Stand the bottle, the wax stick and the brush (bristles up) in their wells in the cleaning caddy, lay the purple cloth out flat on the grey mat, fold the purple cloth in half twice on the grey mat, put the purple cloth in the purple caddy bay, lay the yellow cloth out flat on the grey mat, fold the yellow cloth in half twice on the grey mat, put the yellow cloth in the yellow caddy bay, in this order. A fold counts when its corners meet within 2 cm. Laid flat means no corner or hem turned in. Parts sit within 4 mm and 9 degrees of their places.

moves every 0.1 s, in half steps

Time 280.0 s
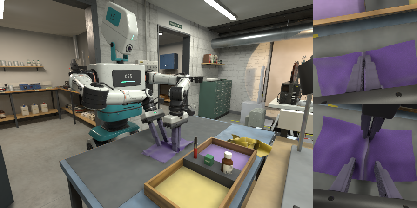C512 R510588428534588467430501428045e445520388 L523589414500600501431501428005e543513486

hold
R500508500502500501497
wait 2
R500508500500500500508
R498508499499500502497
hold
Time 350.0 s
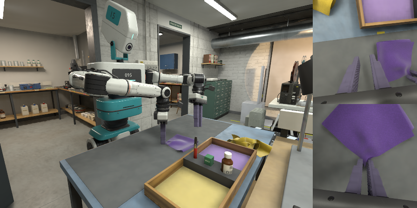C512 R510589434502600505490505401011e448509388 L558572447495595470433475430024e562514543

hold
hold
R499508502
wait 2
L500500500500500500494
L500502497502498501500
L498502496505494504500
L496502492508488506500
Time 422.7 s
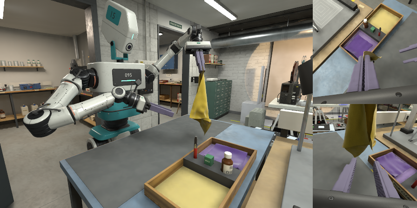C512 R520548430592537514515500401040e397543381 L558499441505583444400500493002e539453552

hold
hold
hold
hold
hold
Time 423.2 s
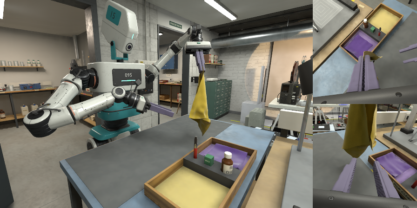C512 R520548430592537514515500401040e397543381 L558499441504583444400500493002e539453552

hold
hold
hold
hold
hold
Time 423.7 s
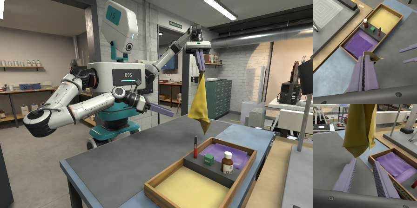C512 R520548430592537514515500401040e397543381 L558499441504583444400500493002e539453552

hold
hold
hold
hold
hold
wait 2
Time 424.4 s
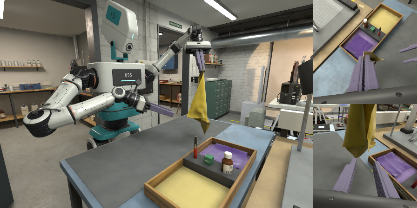C512 R520548430592537514515500401040e397543381 L558499441504583444400500493002e539453552

hold
hold
hold
hold
hold
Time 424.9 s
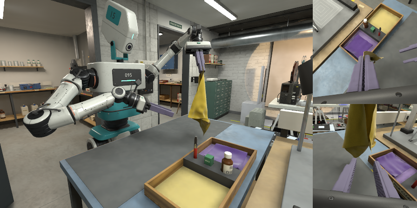C512 R520548430592537514515500401040e397543381 L558499441504583444400500493002e539453552

hold
hold
hold
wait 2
R503500500497500500500
R511500499494498501500
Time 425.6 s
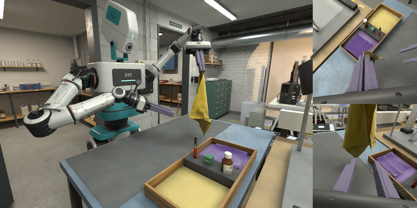C512 R520548430592537513515500401040e397543381 L558499441504583444400500493002e539453552

R521500499491496498500
R528498497487494497500
R536496493484492497500
R542496493483492496500
R542498493484492495500
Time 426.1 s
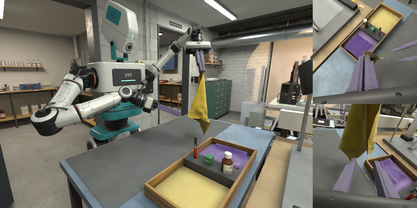C512 R529548429592537514520487403040e405541381 L558499441505583444400501493002e539453552

R541498494485492496500
R537502499488496498500
R533506501493498499500
R529510503
R527510504
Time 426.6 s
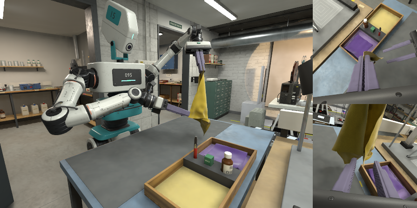C512 R538549428592536515524477406040e413541382 L558499441505583444400501493002e539453552

R527510504
R526510503
R524508502
R519508502
R512506502
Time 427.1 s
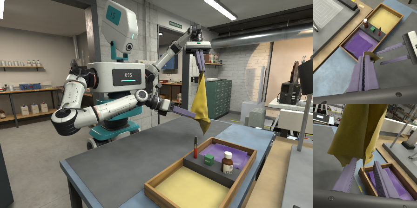C512 R545551429592536515524478406040e419542384 L558499441504583444400500493002e539453552

R507504501
hold
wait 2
R500500500500500500495
hold
hold
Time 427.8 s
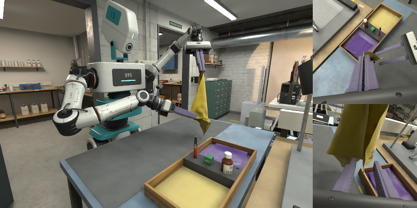C512 R547552430592536515524478406039e420543384 L558499441504583444400500493002e539453552

R500500500500500500495
R500500500500500500495
R500500500500500500495
R500500500500500500495
R500498500500500500495
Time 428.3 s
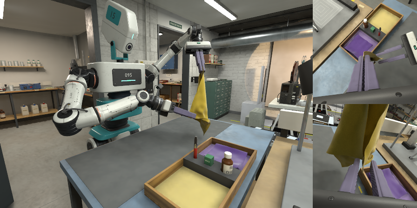C512 R547552430592536515524478406025e420543384 L558499441504583444400500493002e539453552

R500498500500500500495
R500500500500500500495
R500500500500500500495
R500500500500500500495
R500500500500500500495
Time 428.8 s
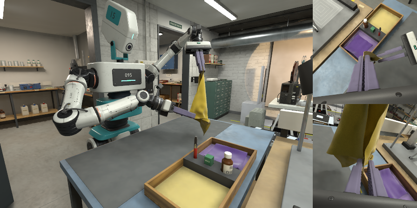C512 R547552430592536515524478406014e420543384 L558499441504583444400500493002e539453552

R500500500500500500496
R500500500500500500497
hold
R500500500500500500497
hold
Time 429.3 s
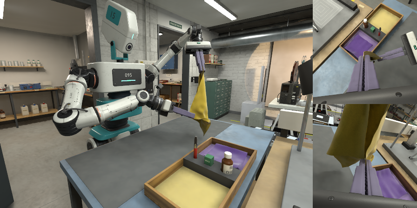C512 R547552430592536515524478406002e420543384 L558499441504583444400500493002e539453552

hold
hold
hold
R500500500500500500504
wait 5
R494498498502498501500e496486492 L497502500500502500500
R488496496502498504500 L494502501499504502500
R479494488502498510500 L490502502497508500500
R471490484503496515500 L486502504494512501500e517524514
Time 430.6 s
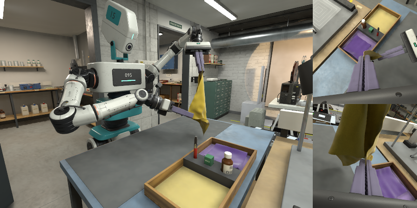C512 R545551429591538516525479406002e418539382 L557499441503582443400500495002e540454553

R464486481503494518500 L482504506494514501500e527536517
R458484482504492521500 L479506506493516502500
R455482479505492522500 L479504504493518502500
R454482478505494522500 L479504504493520502500
R452482477505494522500 L479504504492520501500
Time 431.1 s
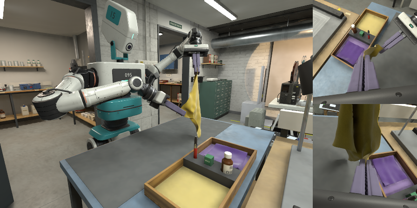C512 R532547423580555523534489407002e412524375 L551500443492578438401499512002e545462557

R454482478505492522500 L479506506492518501500
R452482479504492521500 L477504507494518501500
R453482482502492520500 L477506507494518501500
R455480486499492520500 L478510508493516502500
R456478490495490519500 L477510509492516504500
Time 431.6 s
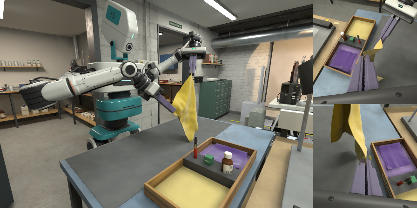C512 R520542417568567529541498409002e406515373 L546502444482574436404500527002e548468561

R458478497492488519500e503462497 L474512513493516505500
R459478500490486518500 L474514513495516503500
R458478502489486517500 L474514513495516503500
R458478502489488517500 L473514514493514505500
R456478500490488518500 L475512515493514505500
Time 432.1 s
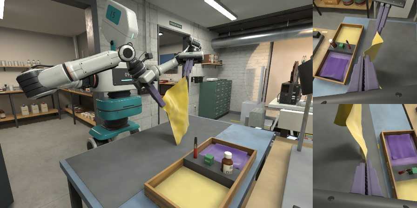C512 R507535417551581530553498415002e407506372 L538506448469569434409499542002e550475565

R454478499490488518500 L475512515493516502500
R456476497489488517500 L473512514493516502500
R458476497489488517500 L472514516495514503500
R459478500492488516500 L471512517493514505500
R457480506492488516500 L469514519493514505500
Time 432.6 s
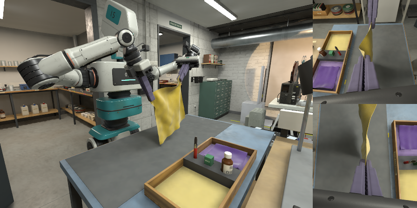C512 R495528416534590526562499422002e409499373 L530509453458563435416500554002e551481569

R453480513490490515500 L464516525493514505500
R452480521490492512500 L459518531492512506500
R449484531490492512500 L454518537491510508500
R447486537490492512500 L452518541491510508500
R445486535491494511500 L450520542492512506500
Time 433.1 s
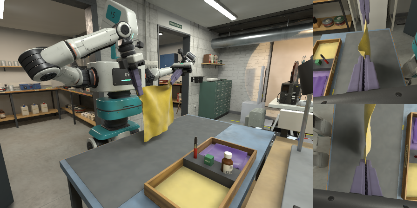C512 R481523423521596519568500427002e410492374 L519514462447555435422500563002e548492578

R447486534491494511500 L450520539492512506500
R452488531492494509500e501472508 L455518536494510508500
R460492527492496509500 L464514532495508506500
R472494519497498507500 L475510521496506505500
R484496510499498504500 L486508511
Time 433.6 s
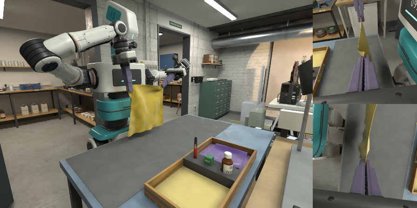C512 R469521431513598513571500430002e411485376 L508518471439548436428500569002e544502586

R492500504 L493506505499502502500
hold
hold
hold
hold
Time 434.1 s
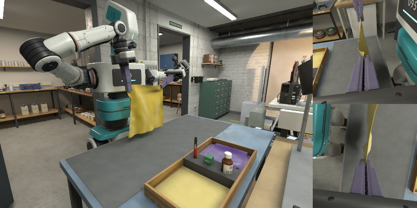C512 R468521431512599513571500430002e411485376 L507519471439547437428500569002e543503587

hold
hold
hold
hold
hold
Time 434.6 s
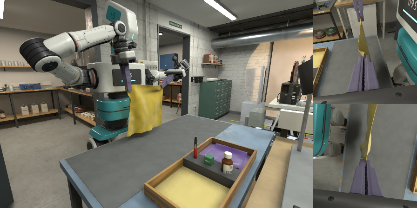C512 R468521431512598513571500430002e411485376 L507519471439547437428500569002e543503587

hold
hold
hold
hold
hold
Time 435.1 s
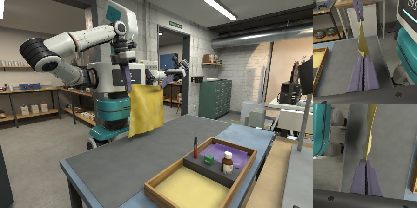C512 R468521431512598513571500430002e411485376 L507519471439547437428500569002e543503587

hold
hold
hold
hold
hold
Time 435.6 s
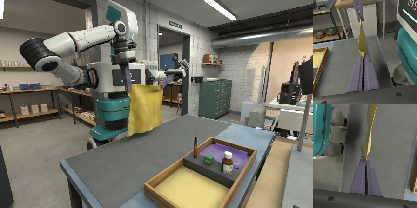C512 R468521431512598513571500430002e411485376 L507519471439547437428500569002e543503587

hold
hold
hold
hold
hold
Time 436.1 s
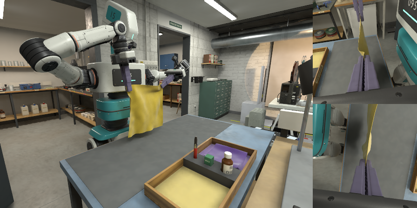C512 R468521431512598513571500430002e411485376 L507519471439547437428500569002e543503587

hold
hold
hold
hold
hold
R499500502 L499500502
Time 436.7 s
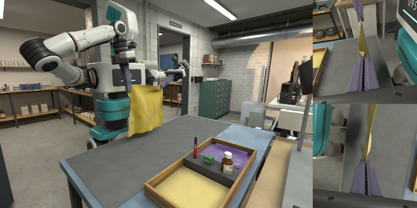C512 R468521431512598513571500430002e411485376 L507519471439547437428500569002e543503587

R496502505 L496502505
R492504506 L494504508
R489506507 L492506509
R487508507 L490508512
R485510509 L489508514
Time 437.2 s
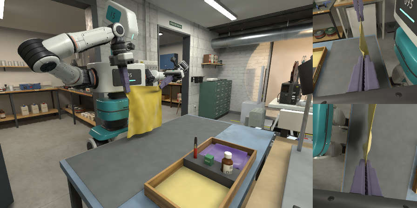C512 R466522433512599513571500430002e409485375 L505521474439547436428500569002e542505589

R489510507 L491508511
R495510503 L498510506
R504510495502500501500 L505512497502500501500
R510512488 L512514492
R514512483502500501500 L516512487503500500500
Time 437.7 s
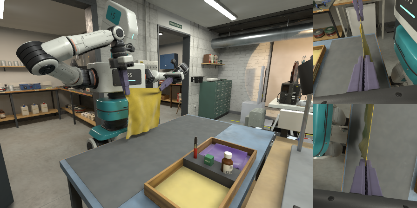C512 R466525432511598513571501430002e409487375 L506524474438547437428499569002e541506590

R517512483502500504500 L517512483502500501500
R518514484 L518512481503500503500
R518514484502500501500 L520514482
R520516482 L520516482502498501500
R521518481502500501500 L519518480502498501500
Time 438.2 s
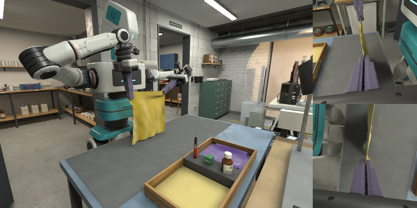C512 R471529427509598515571504430002e410491374 L511528469438547438428496569002e545502585

R521520481503500503500 L522520479503500503500
R522520479503500503500 L525522479503500503500
R522522479 L523522478
R522522479502500501500 L520522478502500501500
R519520480503500503500 L518520481503500503500
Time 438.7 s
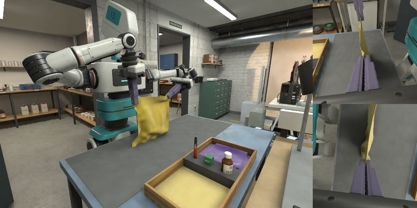C512 R477535422506598518571508430002e412495374 L517533463436547439428493569002e549499578

R514518483 L515516484
R509512489 L512512489502498501500
R508506494500500500500 L505508494
L503504497
hold
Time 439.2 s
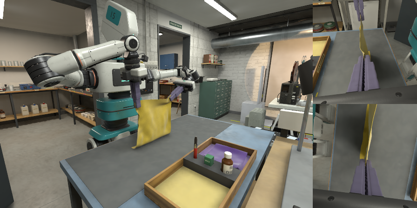C512 R479538419506598519571509430002e413497374 L519536460437547439428491568002e551498575

hold
hold
hold
hold
hold
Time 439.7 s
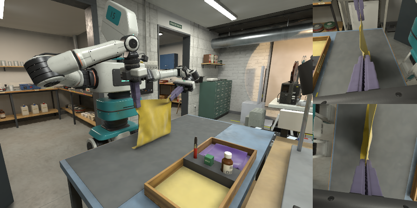C512 R479538419506598519571509430002e413497374 L519536460437547439428492569002e551498575

hold
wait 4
R499496502 L499496502500502500500
R497492503 L497492503
R495486503498498499500 L496484505
R492480506 L494478508498500499500
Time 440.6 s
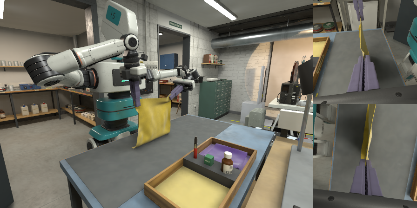C512 R479536420506598518571509430002e413496374 L519535461436547439428491569002e551498576

R490472510497500497500e496478502 L490474510497500497500
R487470513 L488472511497500497500
R483474517498500499500 L483476517497500497500
R482480519498500499500 L479480519
R477486522497500497500 L475486524498502499500
